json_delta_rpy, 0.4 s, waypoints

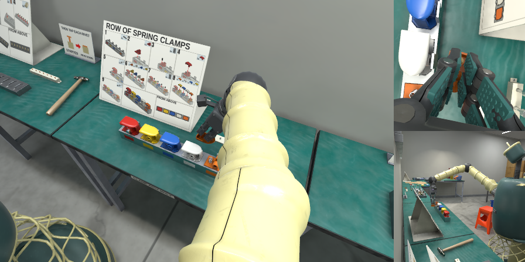R 729 -303 100, -5 41 -91, 99 12 0, 8. Base. Camera 377 -571 637, 48 42 -77, 67 -74 1

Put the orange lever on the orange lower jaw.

{"arm": {"position": {"x": 4.5, "y": -49.8, "z": 40.0}, "rotation": {"roll": -24.4, "pitch": -2.7, "yaw": -20.8}, "grip": 0.00}}
